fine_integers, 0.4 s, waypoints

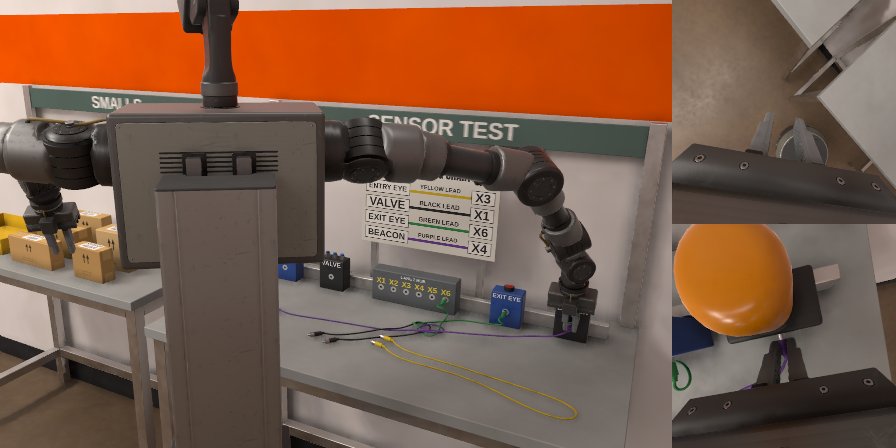R 282 -846 54, 28 -20 -94, -57 -82 0, 11. L 426 418 261, 34 -6 -94, -1 -100 6, 28. Base. Camera -1068 -69 760, 95 -12 -29, -12 -99 1
28224,-84643,5353,28564,-8951,5063,1062,42600,41835,26096,30343,4,5281,2782,0,0,0

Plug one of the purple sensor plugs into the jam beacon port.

28043,-84533,5332,28564,-8952,5073,2762,42603,41836,26084,30338,5,5283,2782,-3,0,-2
